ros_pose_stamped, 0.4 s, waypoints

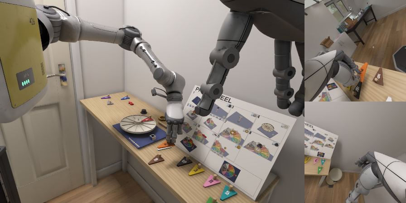R 514 -335 438, 0 0 -100, 100 0 0, 104, tips 9 -10 133, 25 112 135, 7 113 135, -11 113 131. L 552 81 110, 3 -8 -100, 16 98 -8, 3, tips 17 -41 134, 26 -61 136, 7 -59 136, -11 -45 62. Base. Camera 359 -525 519, 17 91 -38, 99 -16 5
right_pose: {position: {x: 0.5141, y: -0.3345, z: 0.4376}, orientation: {x: -0.707, y: -0.707, z: 0.000, w: 0.002}}
right_gripper: {position: 0.1037}
right_thumb: {thumb_x: 0.0088, thumb_y: -0.0099, thumb_z: 0.1331}
right_index: {index_x: 0.0249, index_y: 0.1122, index_z: 0.1349}
right_middle: {middle_x: 0.0065, middle_y: 0.1127, middle_z: 0.1353}
right_ring: {ring_x: -0.0114, ring_y: 0.1131, ring_z: 0.1313}
left_pose: {position: {x: 0.5522, y: 0.0810, z: 0.1095}, orientation: {x: 0.079, y: 0.996, z: -0.040, w: 0.017}}
left_gripper: {position: 0.0027}
left_thumb: {thumb_x: 0.0170, thumb_y: -0.0410, thumb_z: 0.1340}
left_index: {index_x: 0.0259, index_y: -0.0608, index_z: 0.1355}
left_middle: {middle_x: 0.0067, middle_y: -0.0588, middle_z: 0.1355}
left_ring: {ring_x: -0.0107, ring_y: -0.0446, ring_z: 0.0621}
base: {forward: 0.0000, left: 0.0000, turn_left: 0.000}

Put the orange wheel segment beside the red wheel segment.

right_pose: {position: {x: 0.5147, y: -0.3340, z: 0.4379}, orientation: {x: -0.707, y: -0.707, z: 0.000, w: 0.001}}
left_pose: {position: {x: 0.5451, y: 0.1995, z: 0.1141}, orientation: {x: 0.168, y: 0.984, z: -0.034, w: 0.040}}
left_gripper: {position: 0.0001}
left_thumb: {thumb_x: 0.0179, thumb_y: -0.0513, thumb_z: 0.1312}
left_index: {index_x: 0.0249, index_y: -0.0553, index_z: 0.1335}
left_middle: {middle_x: 0.0062, middle_y: -0.0542, middle_z: 0.1336}
left_ring: {ring_x: -0.0108, ring_y: -0.0465, ring_z: 0.0605}
base: {forward: -0.0001, left: 0.0000, turn_left: 0.000}
